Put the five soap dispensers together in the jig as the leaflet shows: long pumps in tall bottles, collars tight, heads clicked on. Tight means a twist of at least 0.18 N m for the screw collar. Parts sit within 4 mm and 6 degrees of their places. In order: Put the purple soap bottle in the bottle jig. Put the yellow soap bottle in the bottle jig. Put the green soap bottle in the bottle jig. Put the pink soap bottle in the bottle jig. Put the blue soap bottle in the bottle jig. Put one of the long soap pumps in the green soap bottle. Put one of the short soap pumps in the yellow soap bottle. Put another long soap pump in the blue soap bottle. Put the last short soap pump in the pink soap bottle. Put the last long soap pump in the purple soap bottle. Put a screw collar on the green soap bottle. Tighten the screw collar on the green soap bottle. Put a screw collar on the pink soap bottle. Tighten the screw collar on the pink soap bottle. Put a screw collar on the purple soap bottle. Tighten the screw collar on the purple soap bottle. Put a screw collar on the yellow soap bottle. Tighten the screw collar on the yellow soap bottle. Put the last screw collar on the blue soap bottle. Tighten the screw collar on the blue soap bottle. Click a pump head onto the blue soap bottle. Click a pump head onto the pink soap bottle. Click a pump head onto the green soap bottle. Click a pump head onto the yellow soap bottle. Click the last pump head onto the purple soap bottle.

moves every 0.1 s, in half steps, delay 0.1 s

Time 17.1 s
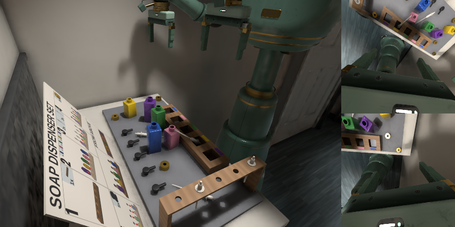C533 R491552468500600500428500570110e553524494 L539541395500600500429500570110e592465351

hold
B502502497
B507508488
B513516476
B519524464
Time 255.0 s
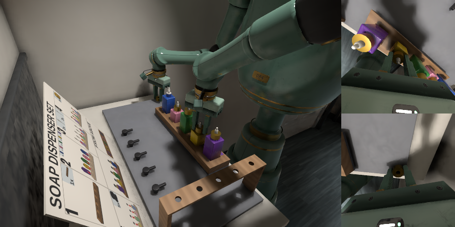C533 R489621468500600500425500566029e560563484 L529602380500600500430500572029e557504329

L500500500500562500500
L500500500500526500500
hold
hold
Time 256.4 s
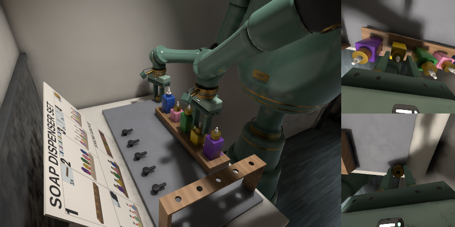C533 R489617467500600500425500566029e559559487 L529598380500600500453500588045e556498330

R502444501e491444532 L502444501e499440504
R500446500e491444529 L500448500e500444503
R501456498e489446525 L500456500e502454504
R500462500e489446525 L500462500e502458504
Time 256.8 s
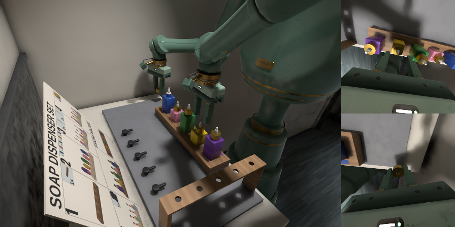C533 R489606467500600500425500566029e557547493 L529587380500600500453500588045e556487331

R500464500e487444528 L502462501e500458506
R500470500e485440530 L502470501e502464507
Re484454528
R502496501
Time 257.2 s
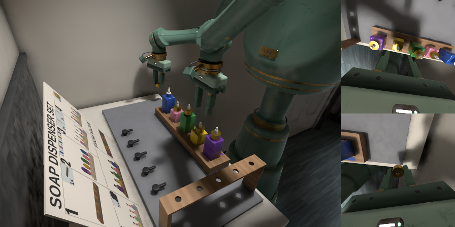C533 R489601468500600500425500566029e554536499 L529582380500600500453500588045e556480332

hold
hold
hold
L501498498
Re510514479
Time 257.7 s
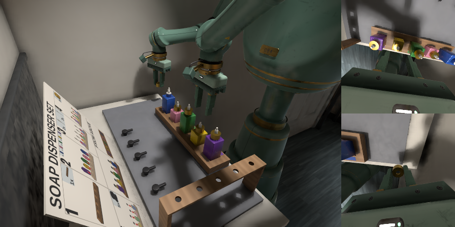C533 R489601468500600500425500566029e554536499 L529582380500600500453500588045e556480332

Re521526457
Re525532443
Re523530438
Re518524442
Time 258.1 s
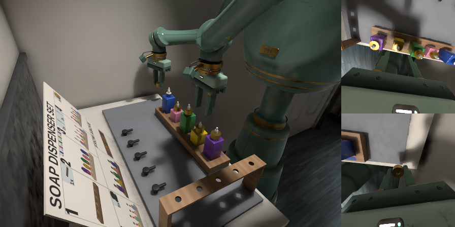C533 R489601468500600499425500566029e559542489 L529582380500600500453500588045e556480332

hold
hold
hold
R500498500
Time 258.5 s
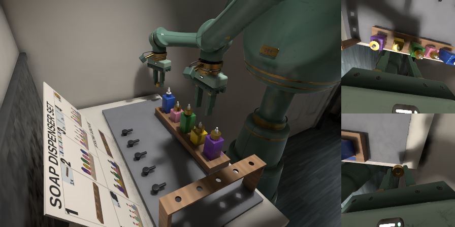C533 R489601468500600500425500566029e560543485 L529582380500600500453500588045e556480332

R500494500e499492504 L500500500
R500486500e497482513 Le500496506
R501478498e496472517 Le501494508
R501470498e494464519 L502502501e502494510
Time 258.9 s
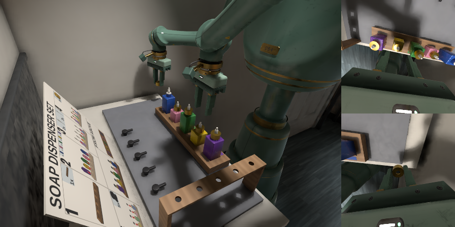C533 R489598467500600500425500566029e559540487 L529582380500600500453500588045e557480333

R502464501e494458519 Le504492511
R502462501e494454519 Le504492511
R500460500e493450520 Le507492511
R500460500e490448521 Le507492511
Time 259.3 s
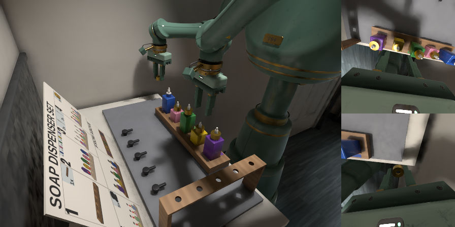C533 R489590468500600500425500566029e558530491 L529582380500600500453500588045e557478335

R500462500e490450521 L500498500e507492511
R501464498e490454521 Le507492511
R500468500e489458522 Le505492510
R503476500e489462522 Le505494507
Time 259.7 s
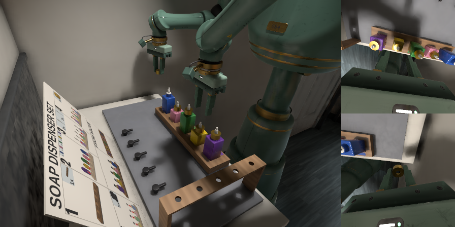C533 R489583467500600500425500566029e556521495 L529582380500600500453500588045e559476338

R502482501e489470522 L502496501
Re489478522
L500498500
hold
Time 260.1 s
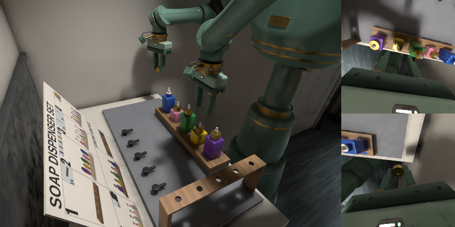C533 R489581468500600500425500566029e554516499 L529582380500600500453500588045e559476339

hold
R502498494500496500500
R505498488500492500500
R507498480500486500500
R509500471500482500500
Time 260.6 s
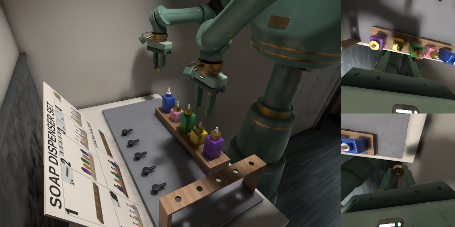C533 R490581466500600500423500563029e554516499 L529582380500600500453500588045e559476339

R512500461500476500500
R516498453500472500500
R516496450500468500500
R516498448498468499500
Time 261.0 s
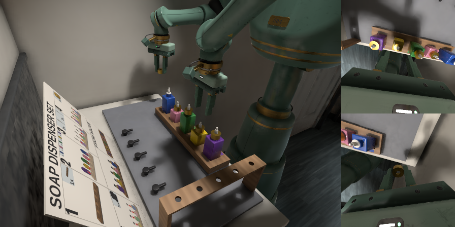C533 R493581458500600500412500548029e553517496 L529582380500600500453500588045e559476339

R516500448498468499500
R514498449500468500500
R516498450500468500500
R516498450499468502500
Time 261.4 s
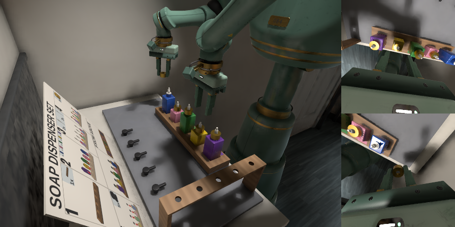C533 R496581447500600500403500526029e551518492 L529582380500600500453500588045e559476339

R516500456499472502500
R513502463500476500500
R510504469500480500500
R509506474500482500500
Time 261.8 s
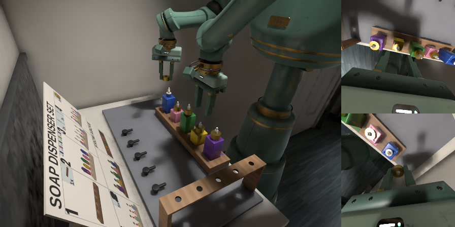C533 R499581438500600500400500506029e550519489 L529582380500600500453500588045e559476339

R509506474500484500500
R509506474500484500500
R509506474500484500500
R509506477500484500500
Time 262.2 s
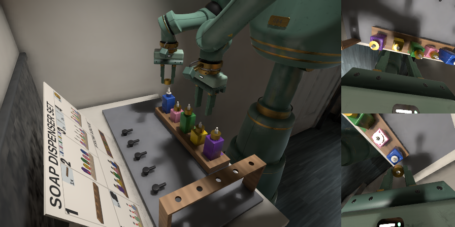C533 R501582433500600500400500494029e549520486 L529582380500600500453500588045e559476339

R508506481500486500500
R506504487498490499500
R504502493
hold
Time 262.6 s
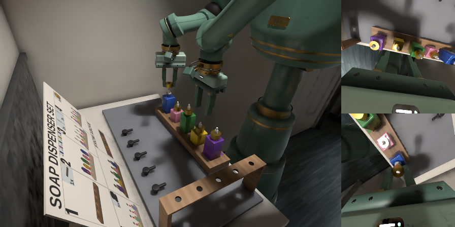C533 R502584429500600500401500485029e548520484 L529582380500600500453500588045e559476339

hold
hold
hold
R500508500
R500516500
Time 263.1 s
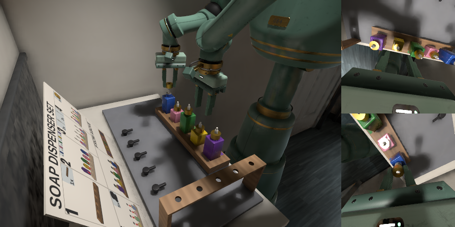C533 R502584429501600500401500485029e548520484 L529582380500600500453500588045e559476339

R500520500
R500520503
R502516501
R502512501
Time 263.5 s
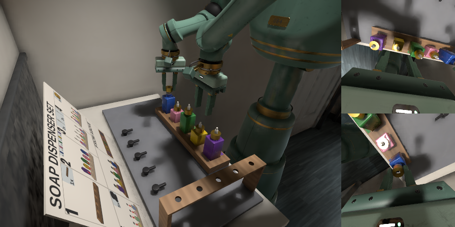C533 R502589429501600500401501485029e548521483 L529582380500600500453500588045e559476339

R500510500
R500510500
R500510500
R500510500
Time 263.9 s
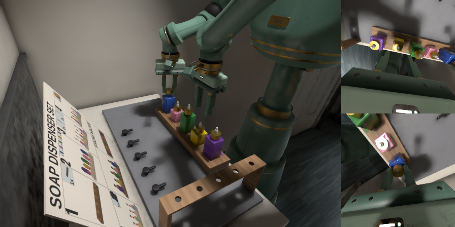C533 R502591429501600500401501486029e548521483 L529582380500600500453500588045e559476339

R500510500
R501508498
R503506500
hold
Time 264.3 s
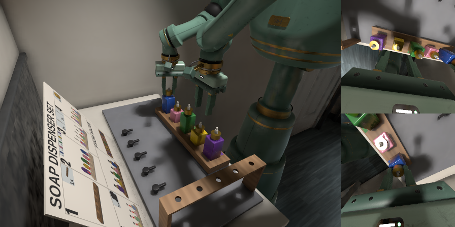C533 R502592429500600500401500485029e548521482 L529582380500600500453500588045e559476339

R502506501500500500500
hold
R502506501500506500500
R500506500500540500500
R500506500500580500500e533516473
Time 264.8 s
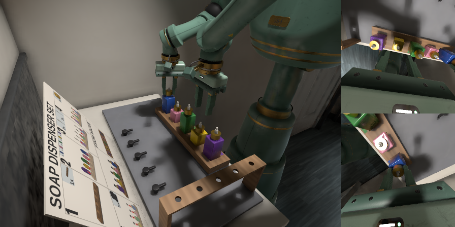C533 R502592429500600500400500496029e549521482 L529582380500600500453500588045e559476339

R500506500500600500500
R502506501500602500500
R502506501500602500500
R502506501500604500500
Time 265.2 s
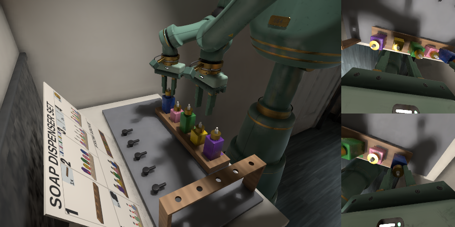C533 R502592429500600500423500563029e557525474 L529582380500600500453500588045e559476339

R500506500500604500500
R502506501500602500500
R502506501500604500500
R502506501500604500500
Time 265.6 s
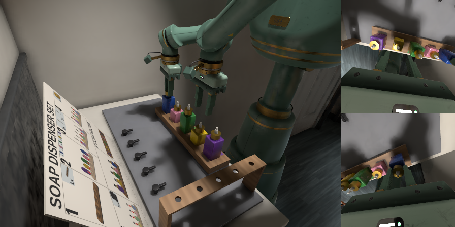C533 R501592429500600500486500599029e564527465 L529582380500600500453500588045e559476339

R502506501500604500500
R502506501500604500500e522498453
R502506501500604500500e512498473
R502506501500604500500e505500494
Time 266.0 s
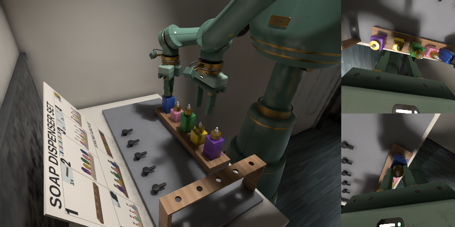C533 R501592429500600500557500582029e568527455 L529582380500600500453500588045e559476339

R502506501500602500500e500502503
R502506501500596500500e500500503
R502506501500564500500
hold
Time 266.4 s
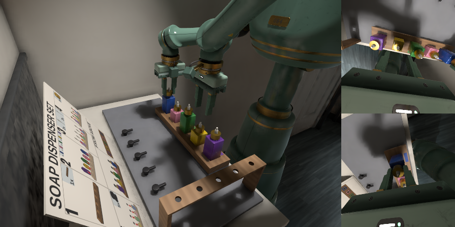C533 R501592430500600500594500534029e568526455 L529582380500600500453500588045e559476339

hold
hold
R502506501500500500515
R502506501500500500511
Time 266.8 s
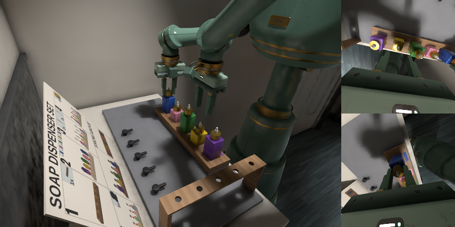C533 R502593430500600500595500532044e569527454 L529582380500600500453500588045e559476339

hold
hold
R502498501500478500500
R500498500500436500500e484502541
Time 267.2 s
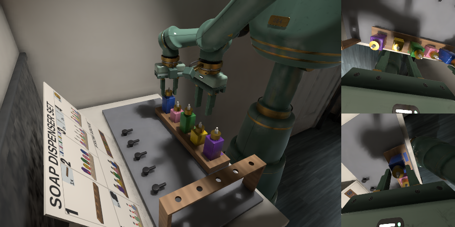C533 R502593430500600500593500537040e568527455 L529582380500600500453500588045e559476339

R499498502500404500500
R500500503500394500500
R500500500498392499500
R501500498498392499500
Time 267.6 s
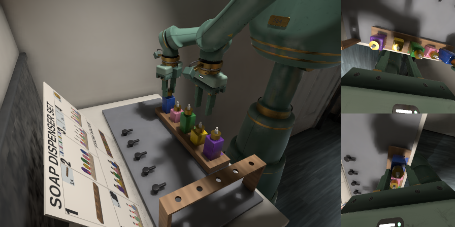C533 R501593430500600501544500590040e563526467 L529582380500600500453500588045e559476339

R501498498498394499500
R502498501500392500500e460486550
R500500500500392500500
R500500500498392499500
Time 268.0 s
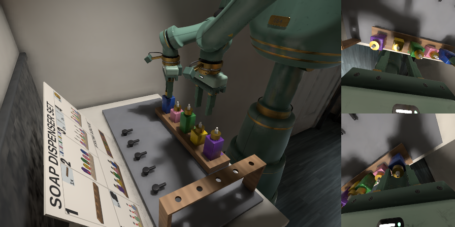C533 R502593429499600501467499594040e555524477 L529582380500600500453500588045e559476339

R501498498498394499500
R501498498500394500500
R500498500500392500500
R500500500500392500500
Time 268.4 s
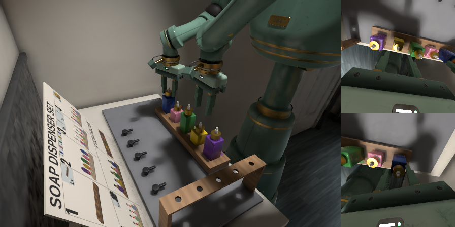C533 R502593429500600500410500544040e547520483 L529582380500600500453500588045e559476339

R500498500500392500500
R500498500500392500500
R500500500500392497500
R500500500501394498500
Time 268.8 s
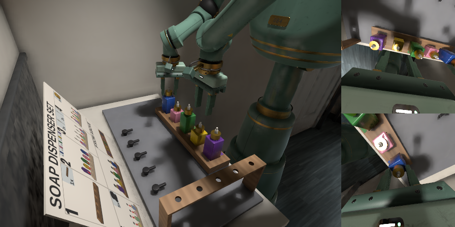C533 R502593429500600500405500468040e540516487 L529582380500600500453500588045e559476339

R502500501500392500500
R502498501498392499500
R500498500498394499500
R501500498500394500500e481488504
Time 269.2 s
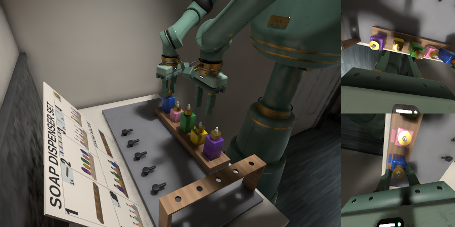C533 R502593429500600500456500410040e534512489 L529582380500600500453500588045e559476339

R500500500500392500500
R501498498498392499500
R500498500500392500500
R500498500500392500500
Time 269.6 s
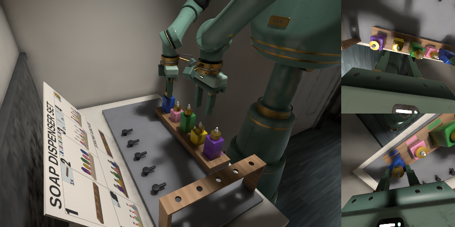C533 R502593429500600500532500405040e529509489 L529582380500600500453500588045e559476339

R500498500500416500500
R502500501498458499500
hold
hold
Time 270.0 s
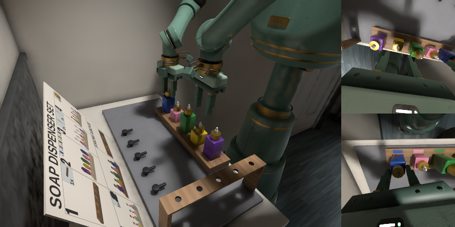C533 R502593430500600500566500425040e527507490 L529582380500600500453500588045e559476339

hold
R500498500500502500460
hold
hold
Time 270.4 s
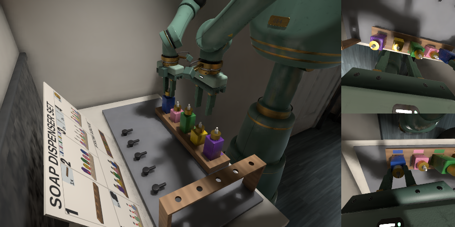C533 R502593430501600500565500424029e527507490 L529582380500600500453500588045e559476339

hold
R501500498
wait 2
R500500500500542500500
R500500500500586500500e521516500
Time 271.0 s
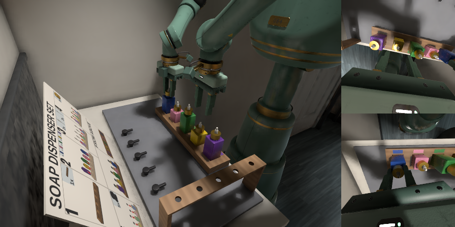C533 R502593430501600500557500418029e528508489 L529582380500600500453500588045e559476339

R500500500499606502500
R501500498500608503500
R501500498502608501500
R500500500500608500500
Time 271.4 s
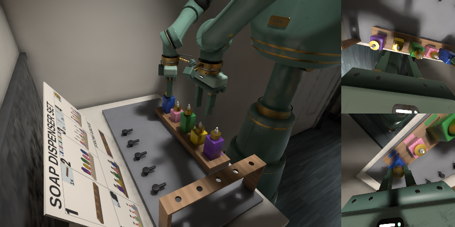C533 R502593429500600500492500400029e531510489 L529582380500600500453500588045e559476339

R500500500500608500500
R500500500500608500500
R500500500500608500500
R500500500500606500500e532520487
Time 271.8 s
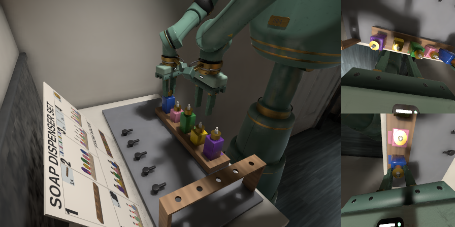C533 R502593429500600500418500443029e537514488 L529582380500600500453500588045e559476338

R500500500500608500500
R502500501500608500500
R503500500500608500500
R501500498500608500500
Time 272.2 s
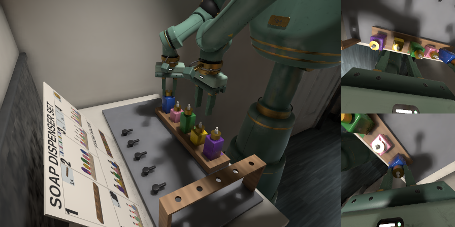C533 R502593429500600499402500518029e544518485 L529582380500600500453500588045e559476339

R501500498501608498500
R503500500501608498500
R503500500500608500500
R503500500500608500500
